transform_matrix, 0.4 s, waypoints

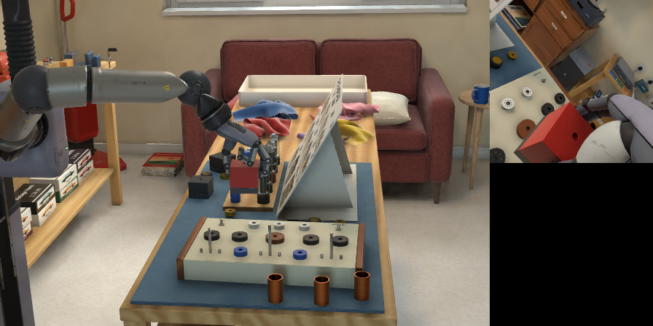R 601 -243 210, -2 3 -100, 100 6 -2, 50, tips 13 8 105, 20 71 106, 5 71 105, -8 36 46. Base. Camera 804 -1705 718, -13 94 -31, 99 13 -3
matrix: -0.061 0.998 -0.021 0.601 0.998 0.061 0.027 -0.243 0.028 -0.019 -0.999 0.210; gripper: 0.050; thumb: 0.013 0.008 0.105; index: 0.020 0.071 0.106; middle: 0.005 0.071 0.105; ring: -0.008 0.036 0.046
base: 0.000 0.000 0.000

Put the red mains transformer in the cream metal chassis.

matrix: 0.029 1.000 -0.012 0.653 0.999 -0.029 0.029 -0.303 0.029 -0.013 -0.999 0.188; gripper: 0.035; thumb: 0.016 0.046 0.094; index: 0.019 0.051 0.102; middle: 0.004 0.051 0.100; ring: -0.008 0.035 0.047
